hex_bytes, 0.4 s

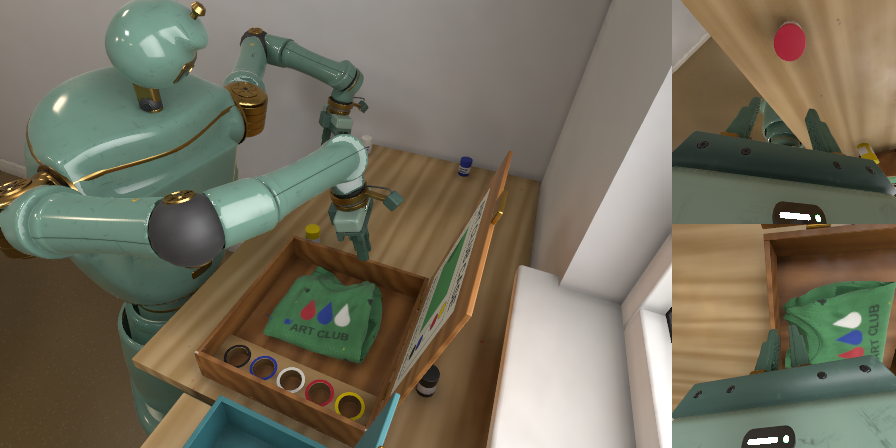R 63 555 607, 24 97 -2, -24 4 -97, 15. L -12 585 1058, -21 98 -8, 38 0 -93, 64. Base. Camera 672, 1 63 78, 100 -1 0

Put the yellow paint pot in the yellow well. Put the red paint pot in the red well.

6AF71676F8418395C6C5C8987E97D77F98EA7B864B800800800
